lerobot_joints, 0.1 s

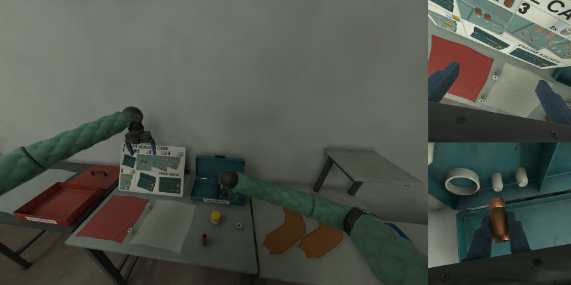R joints 51 38 -69 114 -164 87 75, 791 -123 93, 69 -13 -71, 15 99 -3, 22. L joints 77 53 -70 97 83 -100 42, 820 352 286, 0 0 -100, 0 -100 0, 110. Torso joints 753. Camera 156 -2 718, 87 -4 -49, -5 -100 0
{"right_j1.pos": 50.6, "right_j2.pos": 38.1, "right_j3.pos": -69.5, "right_j4.pos": 113.9, "right_j5.pos": -164.2, "right_j6.pos": 86.7, "right_j7.pos": 75.1, "right_grip.pos": 20, "left_j1.pos": 77.3, "left_j2.pos": 53.0, "left_j3.pos": -70.3, "left_j4.pos": 97.0, "left_j5.pos": 83.2, "left_j6.pos": -100.1, "left_j7.pos": 42.1, "left_grip.pos": 100, "t1.pos": 752.6}

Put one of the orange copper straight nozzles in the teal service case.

{"right_j1.pos": 50.1, "right_j2.pos": 37.8, "right_j3.pos": -68.9, "right_j4.pos": 112.8, "right_j5.pos": -164.6, "right_j6.pos": 85.6, "right_j7.pos": 76.3, "right_grip.pos": 1, "left_j1.pos": 77.3, "left_j2.pos": 53.0, "left_j3.pos": -70.3, "left_j4.pos": 97.0, "left_j5.pos": 83.2, "left_j6.pos": -100.1, "left_j7.pos": 42.1, "left_grip.pos": 100, "t1.pos": 752.7}
